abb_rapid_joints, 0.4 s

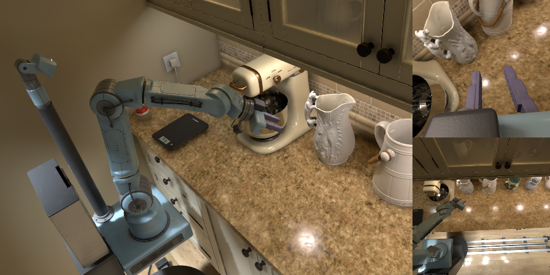R joints 21 1 -16 107 7 20 -17, 490 -302 296, 69 -44 -57, -56 -83 -3, 32. Torso joints 463. Base. Camera -129 -1070 1036, 35 71 -61, 80 -56 -20
MoveAbsJ [20.5,1.4,-16.1,106.5,7.1,20.4,-16.5], vmax, fine, tool0;
g_MoveTo 32.5;
Set_torso [462.6];
Set_base [0.0,0.0,0.0];

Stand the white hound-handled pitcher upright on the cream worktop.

MoveAbsJ [20.7,1.2,-16.2,106.9,7.6,20.4,-17.2], vmax, fine, tool0;
Set_base [0.0,-0.1,0.0];
